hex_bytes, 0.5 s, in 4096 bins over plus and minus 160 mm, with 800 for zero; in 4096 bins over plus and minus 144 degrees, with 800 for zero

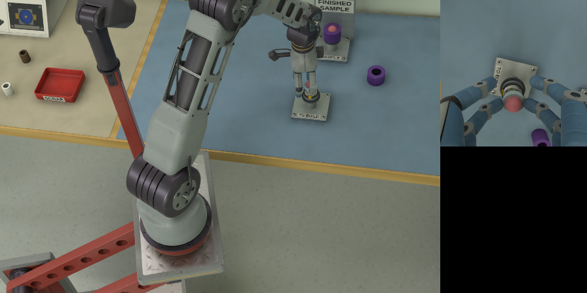R 62 1477 1292, 0 100 0, -3 0 100, 46, tips 18 -31 146, 18 30 146, -18 22 146, -18 -23 146. Base. Camera 2412, -9 80 59, 99 11 0

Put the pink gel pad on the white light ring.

8047F48617F07EE800A38800800800800800800800800800800800800800800800
